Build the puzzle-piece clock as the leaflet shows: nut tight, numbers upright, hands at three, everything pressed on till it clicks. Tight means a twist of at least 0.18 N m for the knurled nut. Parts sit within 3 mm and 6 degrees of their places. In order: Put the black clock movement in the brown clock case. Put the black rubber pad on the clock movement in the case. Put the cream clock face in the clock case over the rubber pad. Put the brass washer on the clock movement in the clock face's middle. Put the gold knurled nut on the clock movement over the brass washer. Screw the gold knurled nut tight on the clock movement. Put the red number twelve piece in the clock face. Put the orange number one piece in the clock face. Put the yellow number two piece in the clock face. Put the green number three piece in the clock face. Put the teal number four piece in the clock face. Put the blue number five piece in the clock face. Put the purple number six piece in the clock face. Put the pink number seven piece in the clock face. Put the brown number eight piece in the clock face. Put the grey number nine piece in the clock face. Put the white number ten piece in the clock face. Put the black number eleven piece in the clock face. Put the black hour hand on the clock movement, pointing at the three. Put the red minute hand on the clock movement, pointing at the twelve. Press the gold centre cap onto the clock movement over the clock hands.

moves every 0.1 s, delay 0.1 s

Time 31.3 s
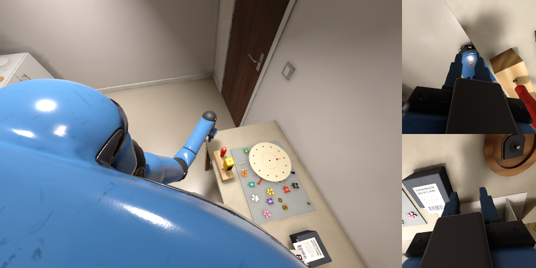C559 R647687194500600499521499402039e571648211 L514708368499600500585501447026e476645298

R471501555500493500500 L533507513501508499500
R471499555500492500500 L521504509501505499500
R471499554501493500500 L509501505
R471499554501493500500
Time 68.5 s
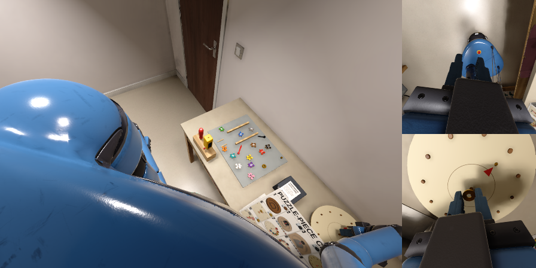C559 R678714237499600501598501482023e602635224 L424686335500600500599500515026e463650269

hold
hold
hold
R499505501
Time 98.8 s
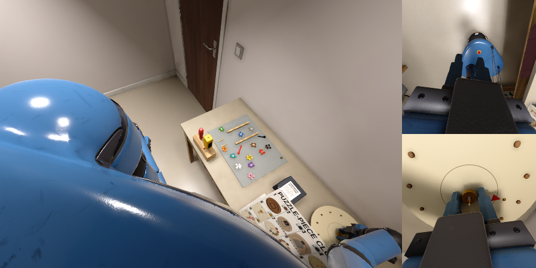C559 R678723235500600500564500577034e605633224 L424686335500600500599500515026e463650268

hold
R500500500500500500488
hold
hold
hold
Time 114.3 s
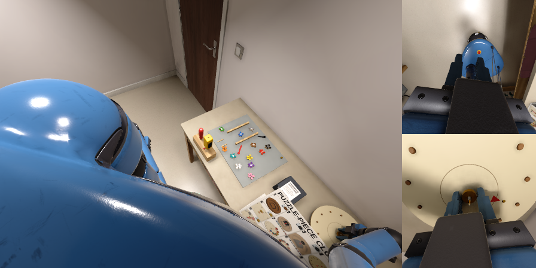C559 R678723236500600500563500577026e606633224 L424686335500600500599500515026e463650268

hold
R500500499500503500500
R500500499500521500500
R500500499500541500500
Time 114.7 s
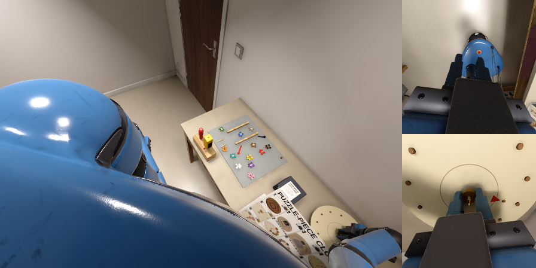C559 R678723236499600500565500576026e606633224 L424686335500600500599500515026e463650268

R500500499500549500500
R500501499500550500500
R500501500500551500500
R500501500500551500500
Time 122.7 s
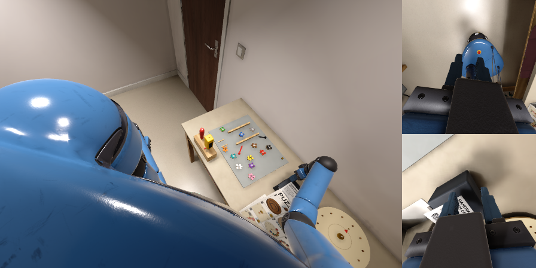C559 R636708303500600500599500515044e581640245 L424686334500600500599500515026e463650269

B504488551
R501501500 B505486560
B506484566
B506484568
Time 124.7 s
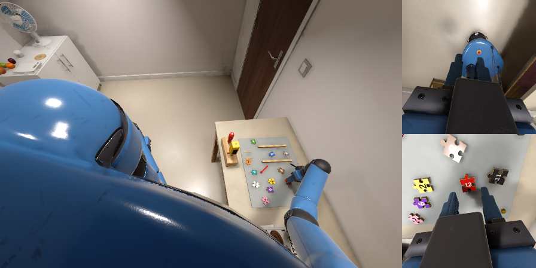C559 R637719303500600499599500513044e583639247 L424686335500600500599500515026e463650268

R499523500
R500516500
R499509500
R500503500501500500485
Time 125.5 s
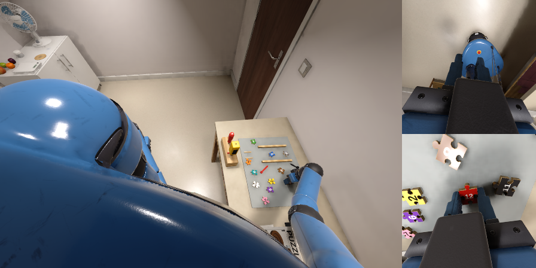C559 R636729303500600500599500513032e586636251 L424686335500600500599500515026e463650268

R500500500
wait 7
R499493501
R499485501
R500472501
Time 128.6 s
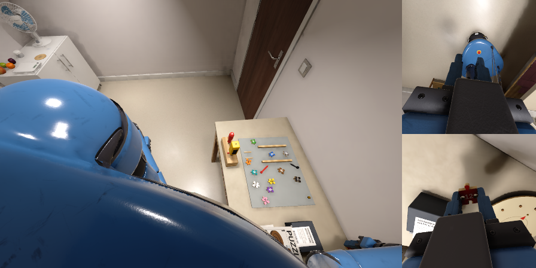C559 R672707221500600501562501421032e592641218 L424686335500600500599500515026e463650268

R505501447499517500500
R505499447500517500500
R505498448500518500500
R505500448499518500500
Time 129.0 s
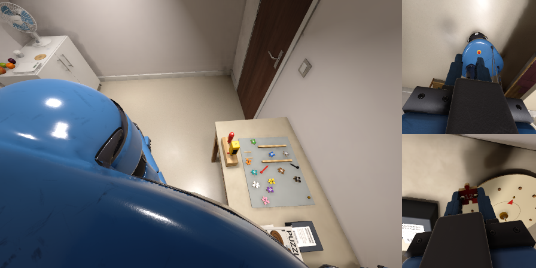C559 R674707198500600501538501407032e595640210 L424686335500600500599500515026e463650268

R505501447499517500500
R505501449500517500500
R506500454500516500500
R504499466499511500500
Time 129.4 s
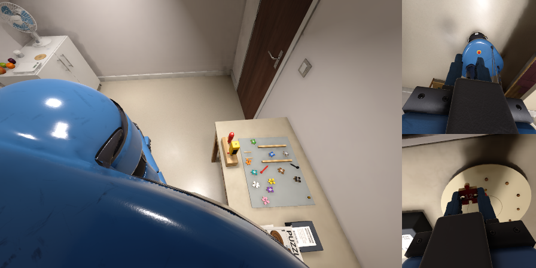C559 R676707175500600501512501401032e601635201 L424686335500600500599500515026e463650268

R502499479499507500500
R500499491
hold
hold
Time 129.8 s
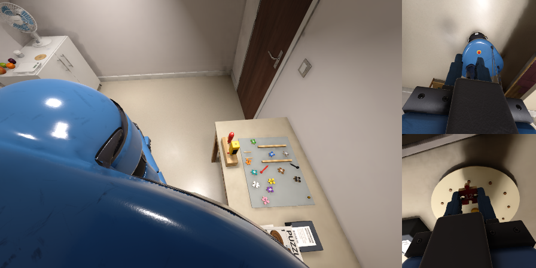C559 R677707167500600500503500400032e605631195 L424686335500600500599500515026e462650269

hold
hold
hold
R501500500
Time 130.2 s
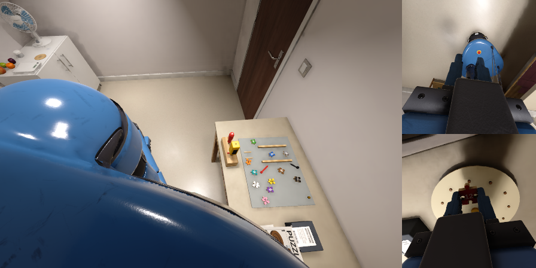C559 R677707167500600500503500400032e604631195 L424686335500600500599500515026e463650268

hold
hold
hold
R500502500 L500502500
R500508499e500508500 L500508500e500508500
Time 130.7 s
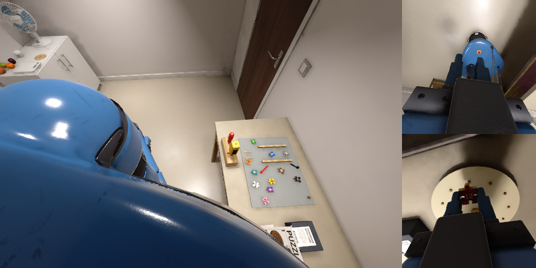C559 R677707167500600500503500400032e605631195 L424686335500600500599500515026e463650268

R500514499e500516500 L500514500e500516500
R499515500e499518500 L500514500e500517500
R500509501e499511500 L500509500e500511500
hold
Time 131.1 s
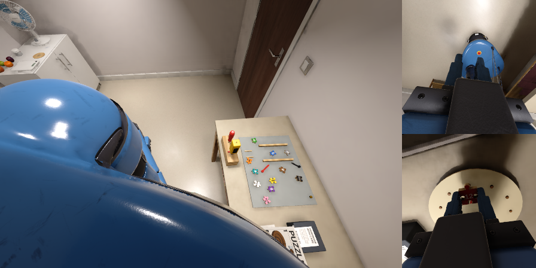C559 R677707167500600500503500400032e605631195 L424686335500600500599500515026e463650268

R500500500
hold
hold
hold
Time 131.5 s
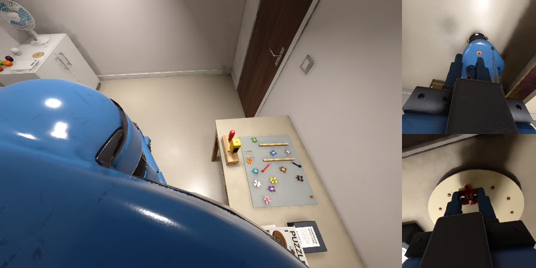C559 R677707167500600500503500400032e605631195 L424686335500600500599500515026e463650268

R500506500500500500490
R499512500500499500490
R498518500500499500490
R498521500
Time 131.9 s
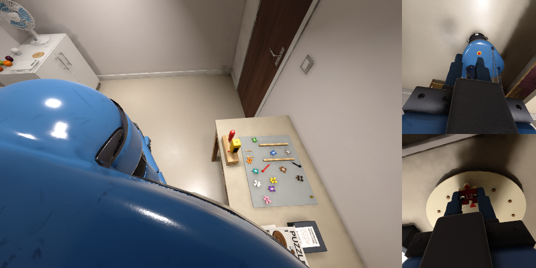C559 R677711167500600500504500400032e605631195 L424686334500600500599500515026e463650268

R499518500
R500512499
R500508499
R500507499
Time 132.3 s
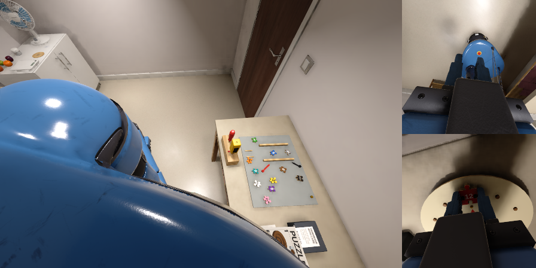C559 R677717167500600500504500400031e608628194 L424686334500600500599500515026e463650268

hold
hold
hold
R500506500
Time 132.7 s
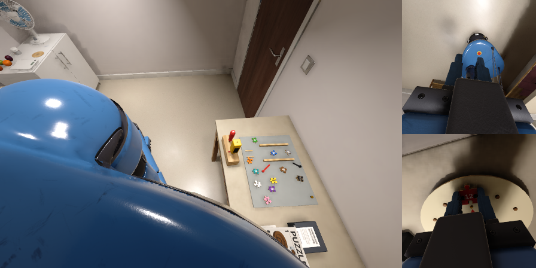C559 R678717166500600500504500400031e610627193 L424686334500600500599500515026e463650268

R500504499500500500514
R500504499500500500510
hold
hold
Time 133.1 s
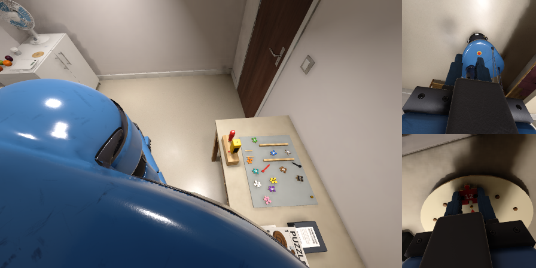C559 R677717167500600500504500400031e609627193 L424686334500600500599500515026e463650268

hold
hold
R499499500 L500500500
R499490502500499500500
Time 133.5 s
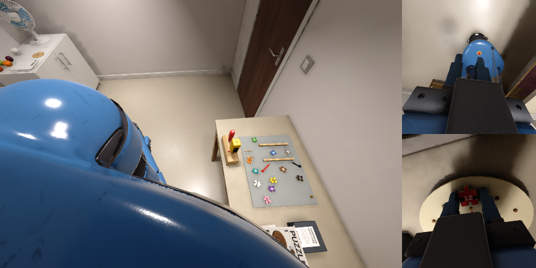C559 R677718167500600500504500400041e609627194 L424686335500600500599500515026e463650268

R500480506500497500500
R499475518500490499500
R498476531500482500500
R497485543500476500500
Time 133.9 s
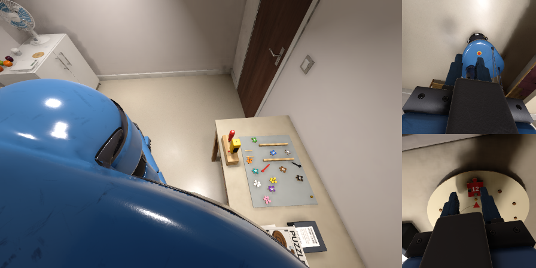C559 R676710172500600500515500401041e604632197 L424686335500600500599500515026e463650269

R498494551500471500500
R497500554500469501500
R497500553500469501500
R496500553501469500500
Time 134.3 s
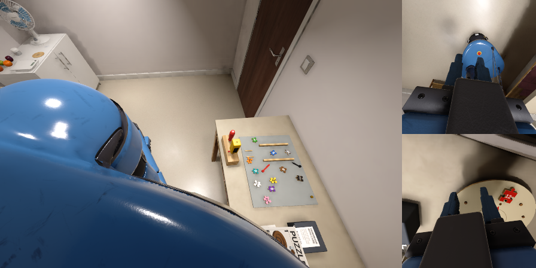C559 R675707194500600499555500417041e598638207 L424686334500600500599500515026e463650268

R495500553501470500503
R495500553500470500500
R495501554500470500500
R494501554501470500500
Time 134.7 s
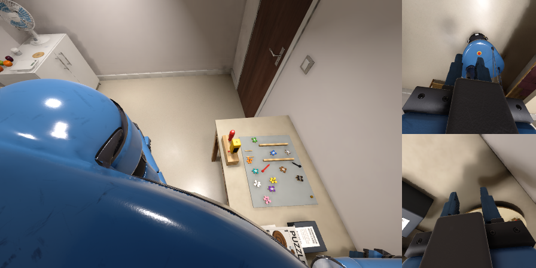C559 R673707218500600499587500451044e594640216 L424686335500600500599500515026e463650268

R495500553501469500500
R496499553500469500500
R497499554500470500500
R496500554501470501500
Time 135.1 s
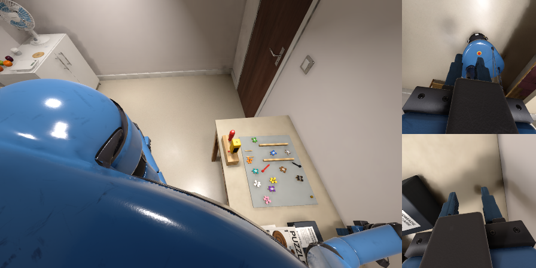C559 R671707242500600499600500497044e593640224 L424686335500600500599500515026e463650268

R494500553501470501500
R490500551501469500500
R483500549501468500500
R478499547500467500500
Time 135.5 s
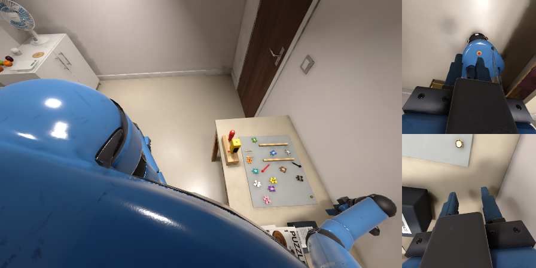C559 R668707265500600500590501544044e595638233 L424686334500600500599500515026e462650268

R474499546500467500500
R473500547501467500500
R472500548501466500500
R473499547500466500500
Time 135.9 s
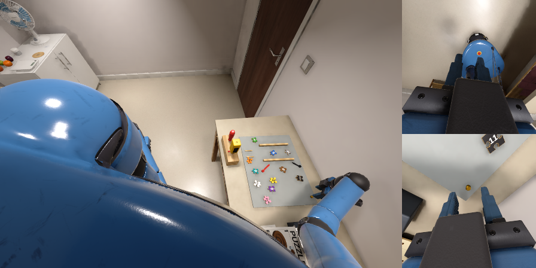C559 R656707287500600499556500583044e592637241 L424686335500600500599500515026e463650268

R474499546500467500500
R474499547501467500500
R473499547501466500500
R472500545500466500500
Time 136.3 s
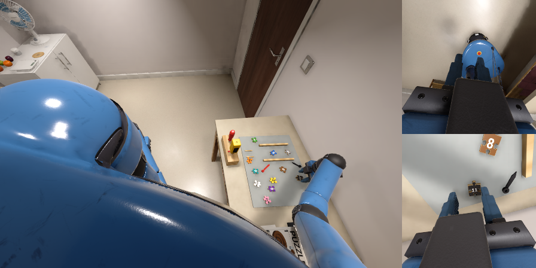C559 R644707308500600499507501600044e589635251 L424686335500600500599500515026e463650268

R471500545500467500500
R471500543501467501500
R470499540501468501500
R465499529500473500500
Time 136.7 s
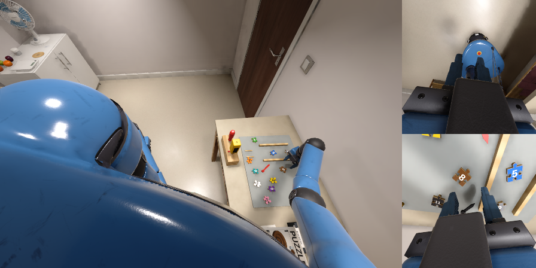C559 R632707327500600500456500590044e587629263 L424686334500600500599500515026e463650268

R457500518500477500500
R450501508501481500500
R446500502501483500500
R445500499500484500500
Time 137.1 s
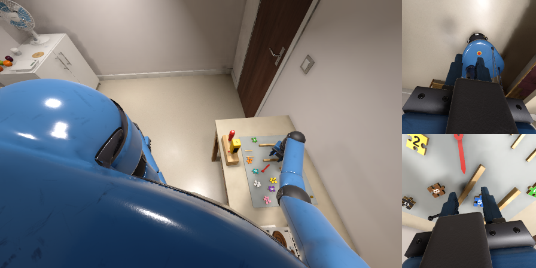C559 R611707335501600500428501570044e578631265 L424686334500600500599500515026e463650268

R446502499500484501500
R449509499500484501500
R454515499500486501500
R465517499500490500500
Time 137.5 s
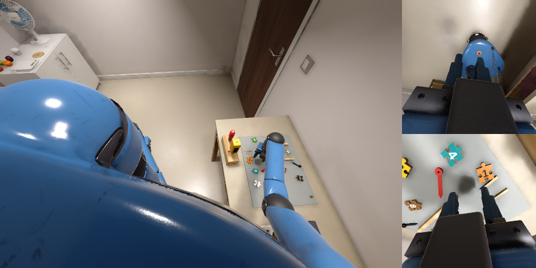C559 R588710334501600500413501550044e567638259 L424686335500600500599500515026e463650268

R479515499500494500500
R490509500500497501500
hold
hold
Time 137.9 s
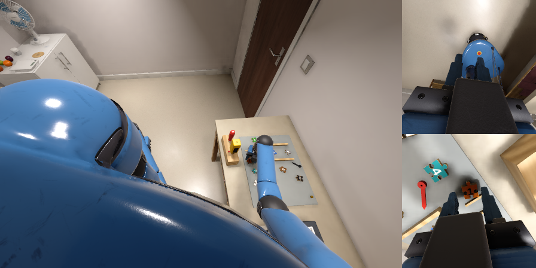C559 R580715335500600500409500542044e562639258 L424686335500600500599500515026e463650268

hold
R501507500
R501514500
R500516501
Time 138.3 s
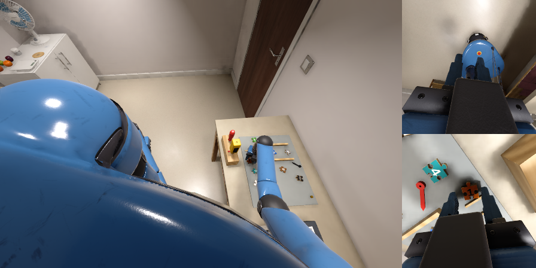C559 R580717335500600500410500543044e563639259 L424686335500600500599500515026e463650268

R500515501
R501509500
R501503499500499500485
R500501500
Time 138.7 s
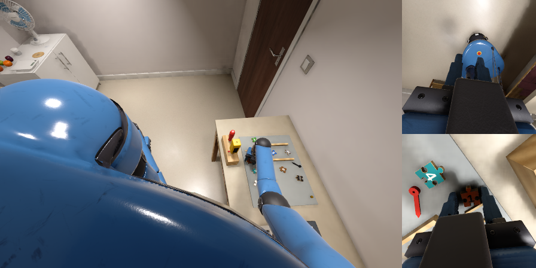C559 R580723335500600500409500542044e563637261 L424686334500600500599500515026e463650268

hold
hold
R500500500
hold
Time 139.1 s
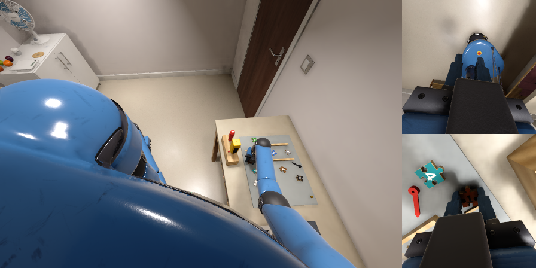C559 R580723335500600500409500542032e563637262 L424686335500600500599500515026e463650268

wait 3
R500490499
R500479499
R500465499
R500454500
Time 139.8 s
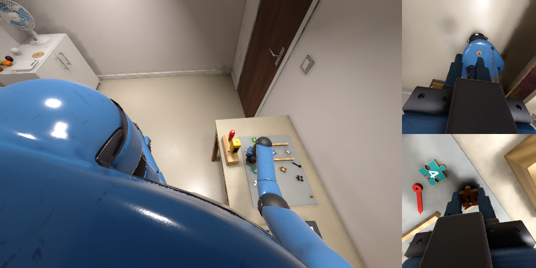C559 R580718335500600500409500542032e563638259 L424686334500600500599500515026e463650268

R501451499500501500500
R506453499500503500500
R519463498499506500500
R533475498499509500500
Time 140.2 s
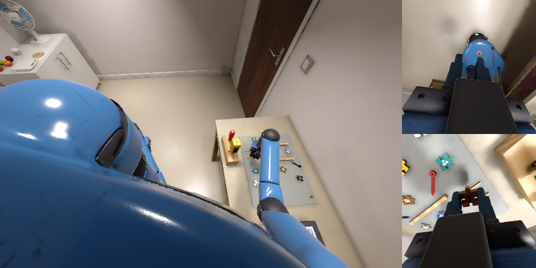C559 R581698334500600501410500544032e563640256 L424686335500600500599500515026e463650268

R546486499500513500500
R555495499500516500500
R559500498500517500500
R560500497500518500500
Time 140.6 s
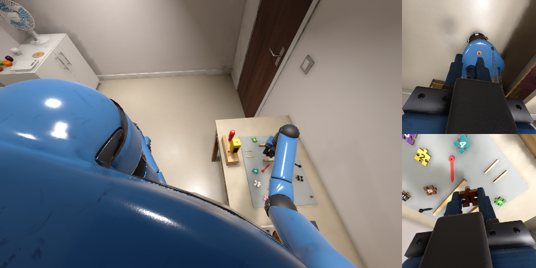C559 R600691334500600500420500560032e570637259 L424686335500600500599500515026e463650268

R557499494500520500500
R552499488500522499500
R544499475500526499500
R537500463500530499500
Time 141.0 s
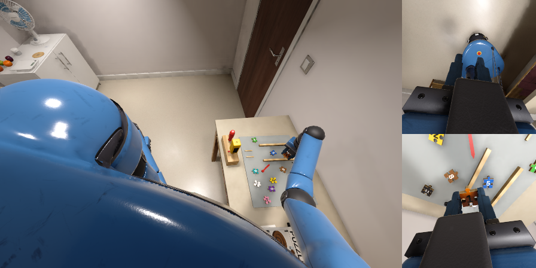C559 R625691330500600500442500582032e583631263 L424686334500600500599500515026e463650268

R532501453500533500500
R529500447500535500500
R528500446500535500500
R528501447499535500500
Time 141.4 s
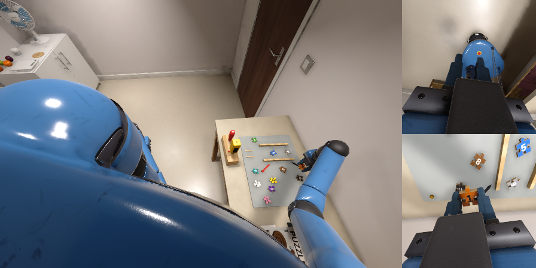C559 R640691311500600500489499599032e586636252 L424686335500600500599500515026e463650268

R528502449499535500500
R528502449499535499500
R528500448499536499500
R529498447500536500500
